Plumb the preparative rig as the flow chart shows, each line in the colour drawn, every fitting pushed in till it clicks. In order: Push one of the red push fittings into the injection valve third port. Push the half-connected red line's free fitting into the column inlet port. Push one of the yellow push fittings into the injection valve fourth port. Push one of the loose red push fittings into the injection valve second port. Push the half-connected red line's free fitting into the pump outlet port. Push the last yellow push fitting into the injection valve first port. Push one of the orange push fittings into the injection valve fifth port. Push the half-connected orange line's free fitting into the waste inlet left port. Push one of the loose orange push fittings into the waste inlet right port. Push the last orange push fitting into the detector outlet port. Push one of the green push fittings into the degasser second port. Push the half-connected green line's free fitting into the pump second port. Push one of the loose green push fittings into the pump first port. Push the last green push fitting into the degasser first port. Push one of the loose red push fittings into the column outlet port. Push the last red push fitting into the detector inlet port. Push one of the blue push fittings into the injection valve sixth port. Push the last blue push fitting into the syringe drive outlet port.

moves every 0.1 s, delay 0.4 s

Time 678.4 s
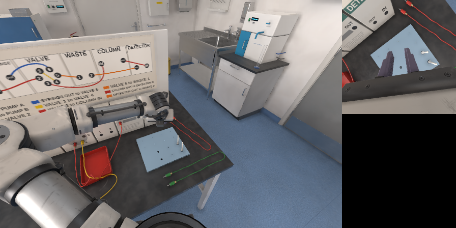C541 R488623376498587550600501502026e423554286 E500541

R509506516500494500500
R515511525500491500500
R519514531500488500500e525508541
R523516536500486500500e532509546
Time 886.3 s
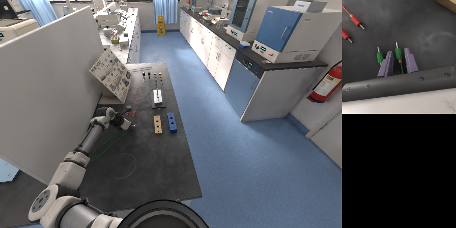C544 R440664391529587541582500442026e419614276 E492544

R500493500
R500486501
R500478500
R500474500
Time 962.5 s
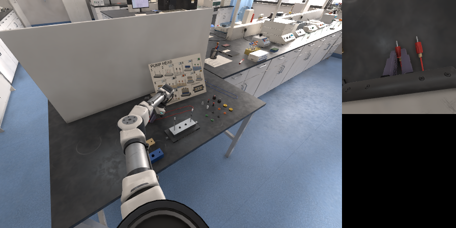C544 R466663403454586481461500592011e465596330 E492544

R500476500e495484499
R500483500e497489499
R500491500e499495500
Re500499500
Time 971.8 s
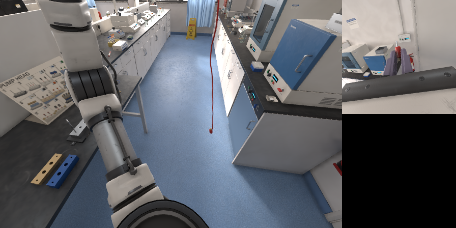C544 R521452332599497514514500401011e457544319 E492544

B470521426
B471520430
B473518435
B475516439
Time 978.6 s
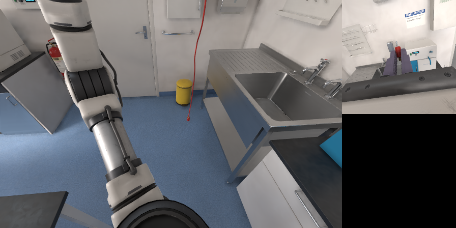C544 R521452332599497514514500401011e455544317 E492544

B478505494
B485503496
B491502497
B496501499
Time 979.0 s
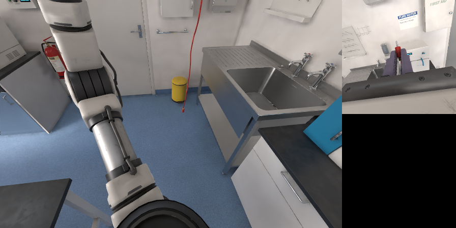C544 R521452332599497514514500401011e455544318 E492544

B496501501
B491501503
B484503505
B477504507
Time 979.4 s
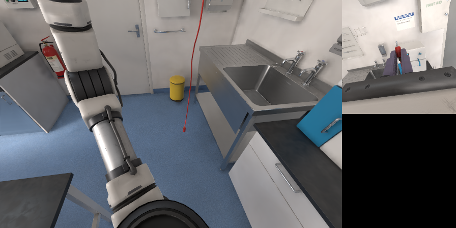C544 R521452332599497514514500401011e454544319 E492544

B471506508
B465507510
B460508512
B455508513
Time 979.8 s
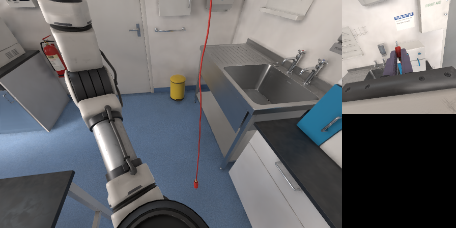C544 R521452333599497514514500401011e454544317 E492544

B450509515
B445510516
B441511518
B437512518
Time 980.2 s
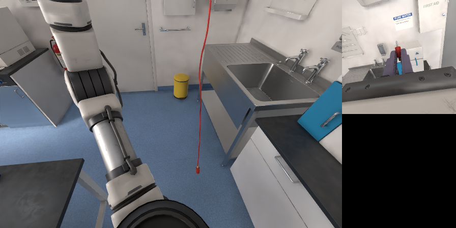C544 R521452333599497514514500401011e454544316 E492544

B434512520
B431512520
B428513521
B426513522
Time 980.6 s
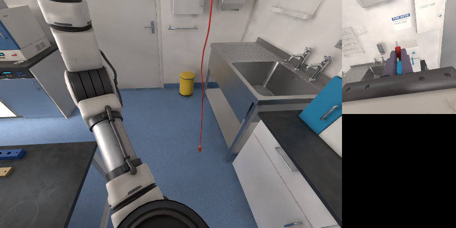C544 R521452332599497514514500401011e453544315 E492544

B425514523
B424514523
B423514523
B423513523
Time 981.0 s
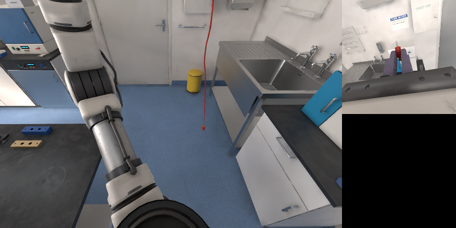C544 R521452333599497514514500401011e453544315 E492544

B423513523
B424514522
B426514522
B429513521
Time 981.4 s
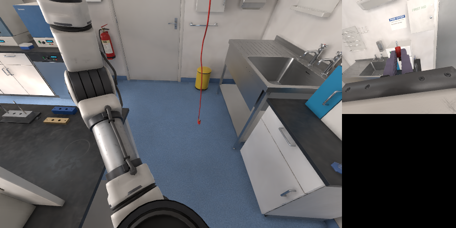C544 R521452332599497514514500401011e453544315 E492544

B431512520
B434512519
B437512519
B441511518
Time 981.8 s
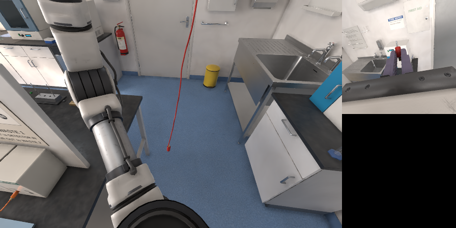C544 R521452332599497514514500401011e453544315 E492544

B446510516
B451509515
B456508513
B460507512
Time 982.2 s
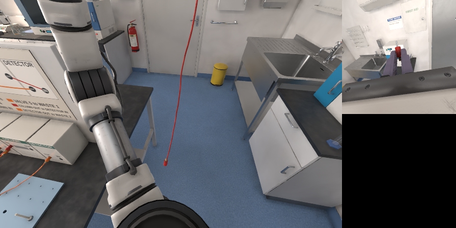C544 R521452332599497514514500401011e453544316 E492544

B466507510
B472506508
B479504506
B484503505
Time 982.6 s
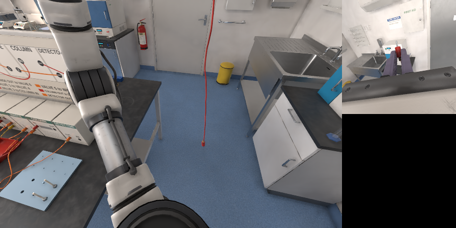C544 R521452332599497514514500401011e454544317 E492544

B491502503
B496501502
B500501508
B501503520
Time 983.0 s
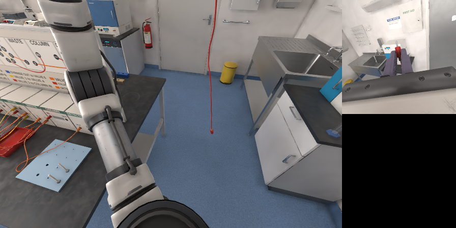C544 R521452332599497514514500401011e454544319 E492544

B501506533
B501509545
B501511556
B502513565
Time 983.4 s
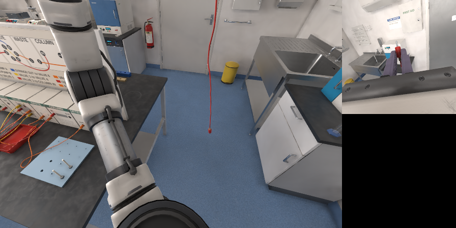C544 R521452333599497514514500401011e453544319 E492544

B502514572
B502514576
B502514578
B502515578
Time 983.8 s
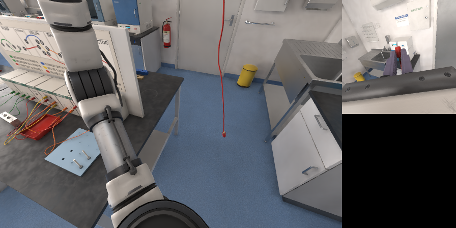C544 R521452332599497514514500401011e450544318 E492544

B502515576
B502514572
B502512565
B502510556
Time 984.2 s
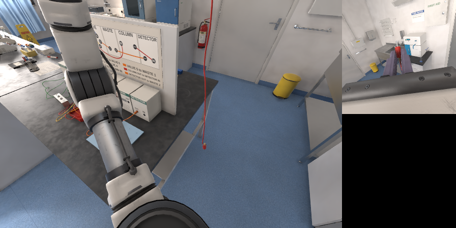C544 R521452332599497514514500401011e450544318 E492544

B501508546
B501506534
B501504521
B500502509
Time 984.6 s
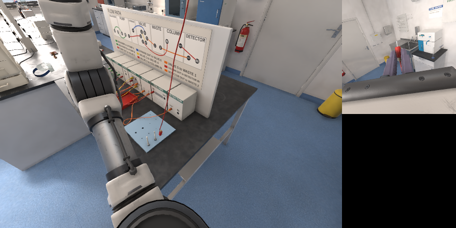C544 R521452332599497514514500401011e452544318 E492544

hold
hold
hold
hold
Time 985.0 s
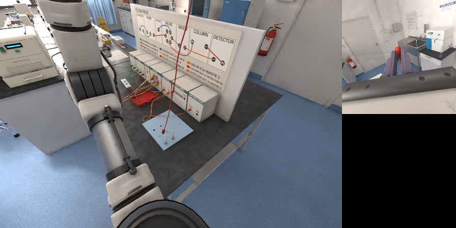C544 R521452332599497514514500401011e454544319 E492544

hold
hold
hold
hold
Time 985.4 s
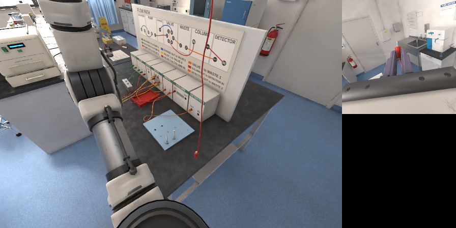C544 R521452332599497514514500401011e454544319 E492544

hold
hold
hold
hold
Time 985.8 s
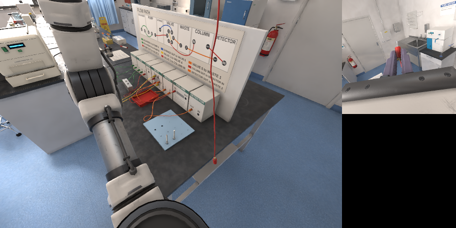C544 R521452332599497514514500401011e454544319 E492544

hold
hold
hold
hold
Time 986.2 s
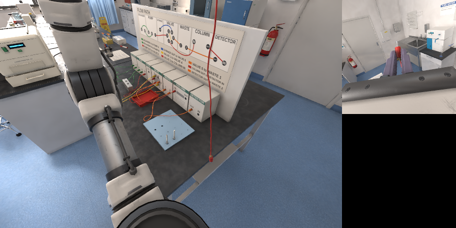C544 R521452332599497514514500401011e454544319 E492544

R496500505500498500500
R492501509500496500500
R489501512500495499500
R489501513500495499500
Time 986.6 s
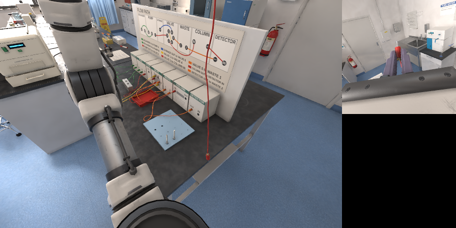C544 R521452332599497514514500401011e454544319 E492544

R486501516500493499500
R483502519500491499500
R481502521501491499500
R480502523501490499500
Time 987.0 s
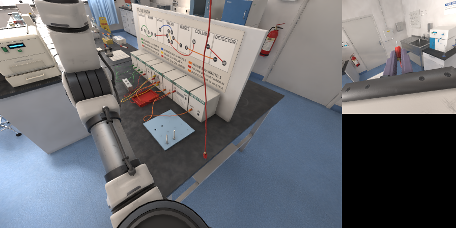C544 R517453336598496519519500402011e452545318 E492544

R476503529500488498500
R471504535500485498500e484506491
R465504541501482498500e483506490
R462504545502480498500e484506490
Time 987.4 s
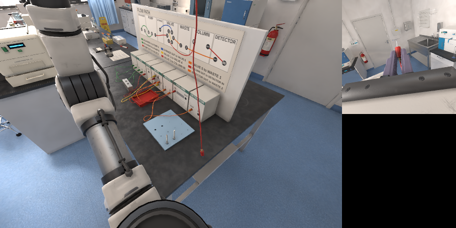C544 R511453344595495530530500405011e449546317 E492544

R460504547502480498500
R459504547501480498500
R459504546501480498500
R460504546502479498500
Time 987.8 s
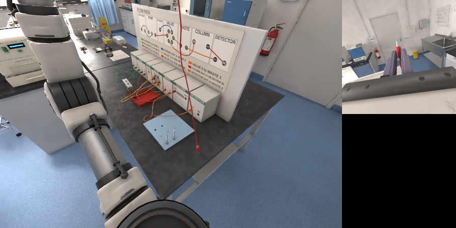C544 R498455359586492550551500414011e443549313 E492544

R460504547503479498500e493504495
R460504547503479498500e495501496
R460504547502480498500e498500498
R460504547502480498500e501498500
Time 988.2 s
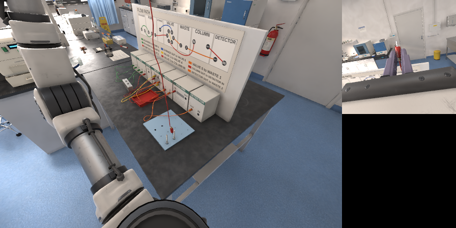C544 R481457378569489572572500431011e439550311 E492544

R460504547503479499500
R461504546503480499500
R470503537502484499500
R478502527501488499500
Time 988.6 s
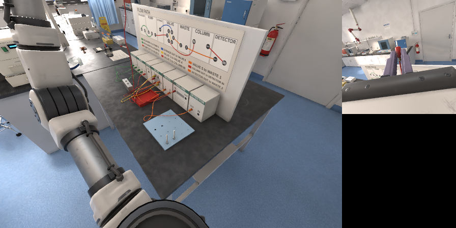C544 R465459397545485588589500454011e439550310 E492544

R483501520501490499500
R484501519501491500500
R486501517501492500500
R487501516501493500500
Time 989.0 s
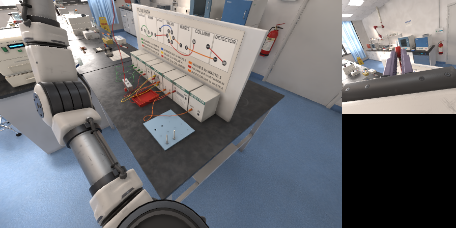C544 R450460414522482596597500477011e441548312 E492544

R487501515501494500500
R487501514501494500500
R492501509501496500500
hold
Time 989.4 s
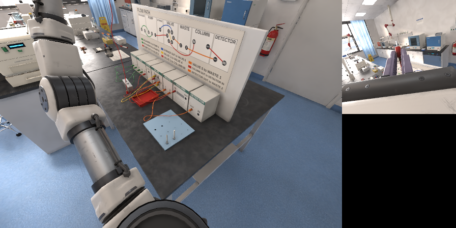C544 R444461421511480597599500489011e444546313 E492544

hold
R500500500
hold
hold
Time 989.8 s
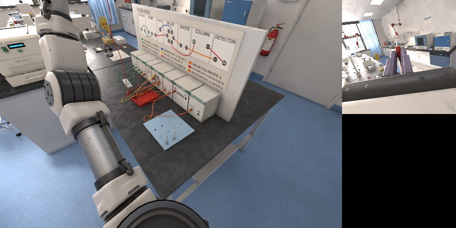C544 R440461426504479598600500496011e446545314 E492544

R500512500498501500500
R500527500495503500500e486516497
R499542500492505500500
R499547500491507501500
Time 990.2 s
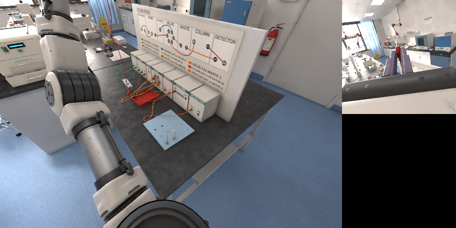C544 R440461426504479598600500496011e447545314 E492544

R500545500491507501500
R500538500493506501500
R500527500495504501500
R499518500496502501500
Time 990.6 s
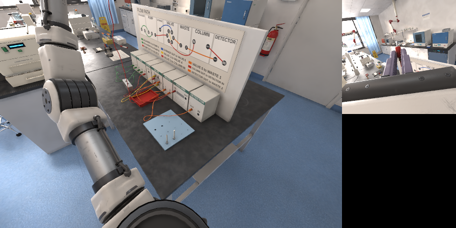C544 R440473426509487599600500491011e440554313 E492544

R500511500
R500509500498501500500
R500508500
R500508500499501500500
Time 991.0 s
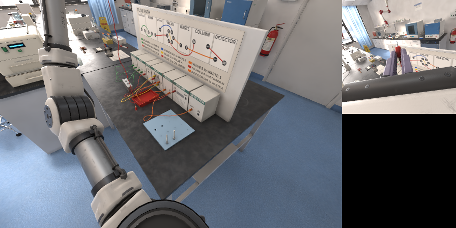C544 R439487426516496599599500484011e437561313 E492544

R500508500499501501500
R500508501498501500500
R500507500498501500500
R501507500498501500500
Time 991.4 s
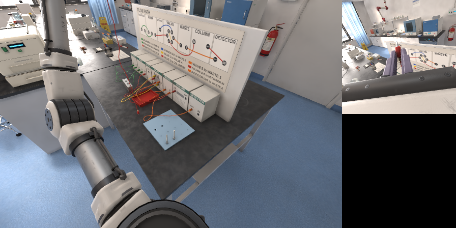C544 R439491426517498599599500483011e436563312 E492544

R501507500e496502497
R501507500499501500500
R500510500498502501500
R501514500497503501500
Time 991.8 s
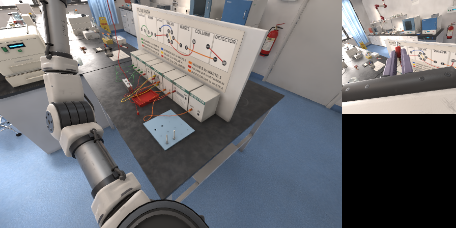C544 R439494426518501598598500482011e436565312 E492544

R505523501496503501500
R512532501494504501500
R523539500491506502500
R534542500490508503500
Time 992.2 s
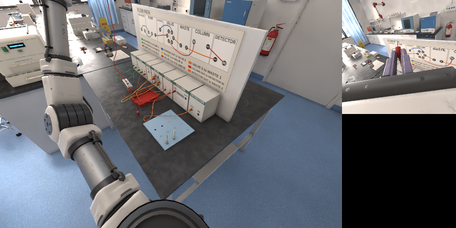C544 R440498426520503598598500480011e435566311 E492544

R541543500489508504500e501515502
R543544500489508504500e502513503
R541544499489508504500e503514504
R539546499489508504500e505515505
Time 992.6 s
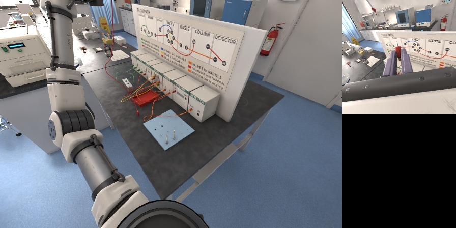C544 R446511426527513596596500473011e434574312 E492544

R537548498489508504500e504516503
R534552497489508505500
R529552496490509505500
R525555495489509505500
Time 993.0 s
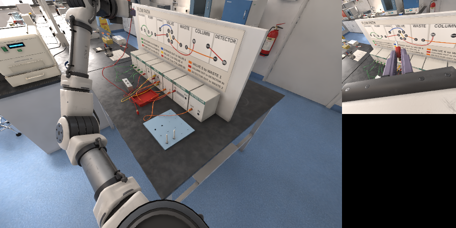C544 R463529426536528589593500463011e435580313 E492544

R521555494490508506500e503520500
R521556494490508506500e502518499
R520557494490508506500e502518498
R520556494490508507500
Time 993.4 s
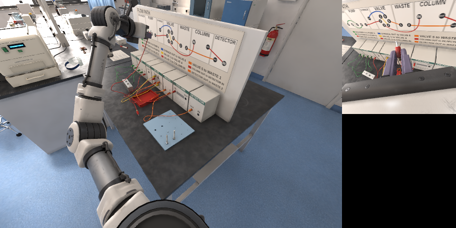C544 R476550425543543579588500452011e437589314 E492544

R520556494491508507500
R520556494491508507500
R520556495491508507500e508515502
R520555496491507507500e508511503
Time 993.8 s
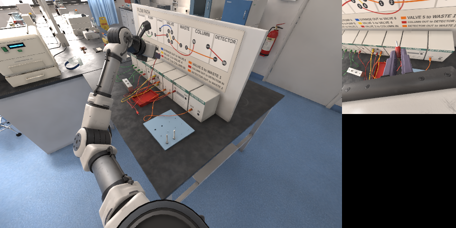C544 R485573422547557567582500443011e438595314 E492544

R522554498492507508500
R524554500492508508500
R525552504492508508500
R526550507492507508500
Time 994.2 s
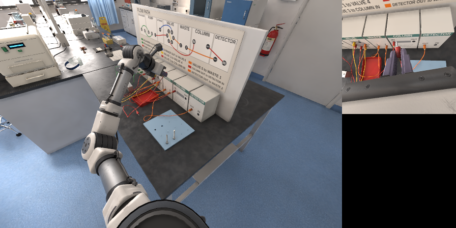C544 R493596420547570554575500434011e442602315 E492544

R526547509493507508500e524500515
R525542509495506507500e524499515
R521535510497504505500e521501511
R517529509e517504508
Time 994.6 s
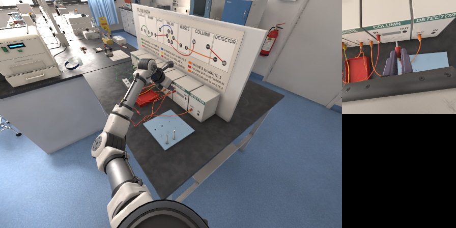C544 R503618421544580540567500426011e450605320 E492544

R512522508
R508515506500500500500
R505507504
hold
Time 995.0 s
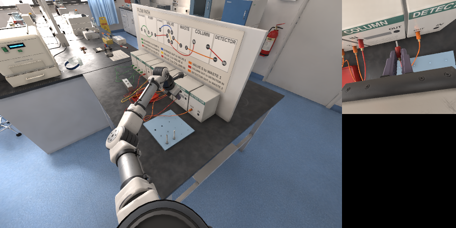C544 R513635425540586531562500421011e458606325 E492544

R500500500
hold
hold
hold
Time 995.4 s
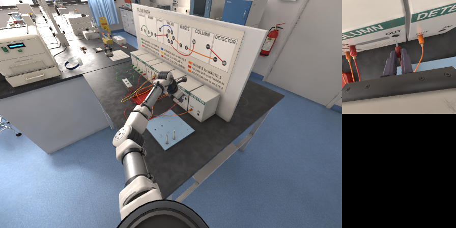C544 R516640427540586531562500421011e461607326 E492544

hold
hold
hold
hold
